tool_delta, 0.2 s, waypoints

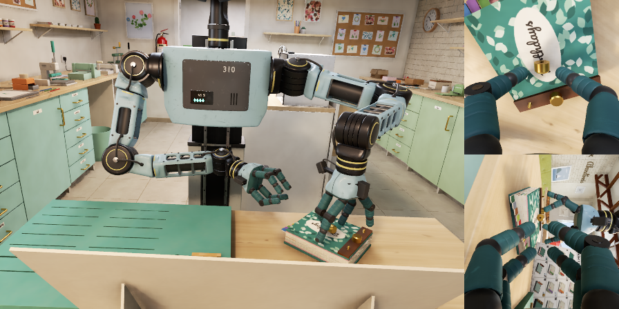R 145 371 759, 73 12 -68, 10 -99 -7, 13, tips 18 -14 131, 19 15 131, -19 15 131, -19 -14 131. L 256 374 610, 1 100 0, 89 -1 46, 31, tips 19 24 131, 19 -24 131, -19 -75 126, -19 73 127. Base. Camera 441, 1 33 94, 100 -4 0

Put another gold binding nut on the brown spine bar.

R500500500500500500499t500500500i500500500m500500500r500500500 L500499502500500498500t500500500i500500500m500496498r500502499 B500500500
